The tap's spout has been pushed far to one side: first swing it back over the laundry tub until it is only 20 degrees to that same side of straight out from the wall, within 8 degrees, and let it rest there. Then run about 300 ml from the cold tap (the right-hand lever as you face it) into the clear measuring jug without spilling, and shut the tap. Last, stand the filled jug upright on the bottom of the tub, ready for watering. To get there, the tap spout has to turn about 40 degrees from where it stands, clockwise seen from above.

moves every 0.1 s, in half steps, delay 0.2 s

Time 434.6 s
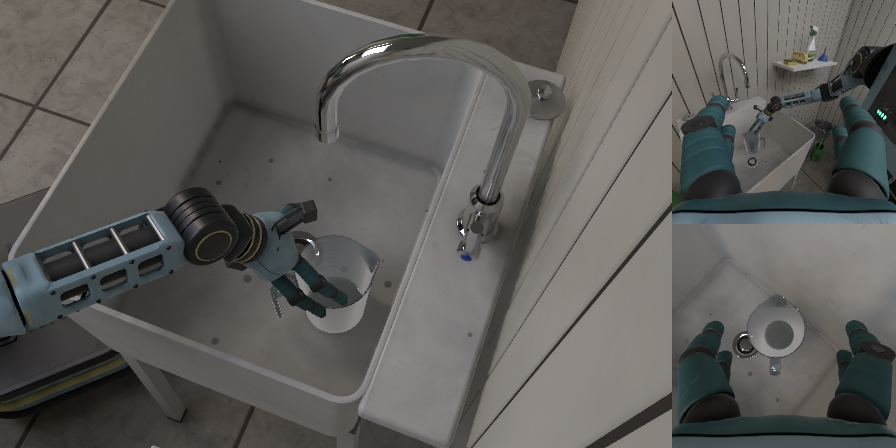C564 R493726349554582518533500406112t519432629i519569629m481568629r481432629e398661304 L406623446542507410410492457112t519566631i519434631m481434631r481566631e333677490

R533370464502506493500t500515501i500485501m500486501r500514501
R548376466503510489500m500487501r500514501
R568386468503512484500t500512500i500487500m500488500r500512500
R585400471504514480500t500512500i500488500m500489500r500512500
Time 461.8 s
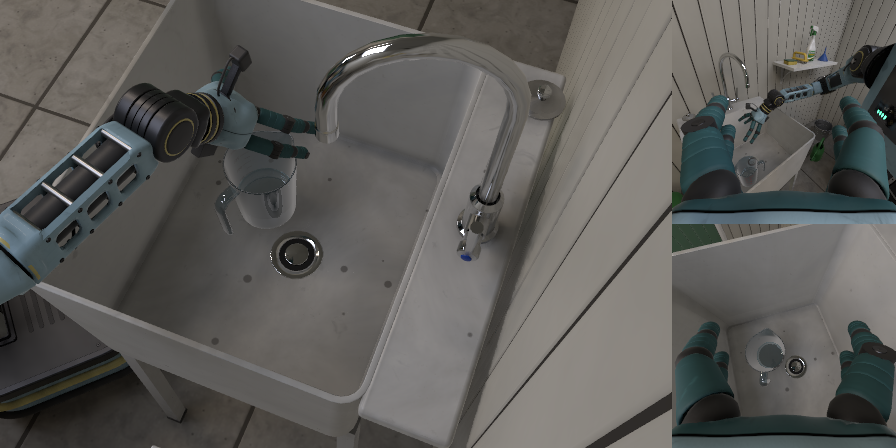C564 R477705392544571556579500438112t519427627i519573627m481573627r481427627e403656303 L406623446542507410410492457112t519566631i519434631m481434631r481566631e333677490

done
